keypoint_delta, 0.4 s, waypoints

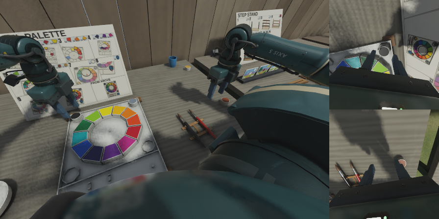R 215 317 406, -1 100 0, 86 1 51, 55. L -347 319 312, 0 100 0, 5 0 100, 47. Base. Head -39 46. Camera 378, 0 72 70, 100 0 0

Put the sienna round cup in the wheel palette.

R556513504503502504506500498 L500500500 B500500500 E501500
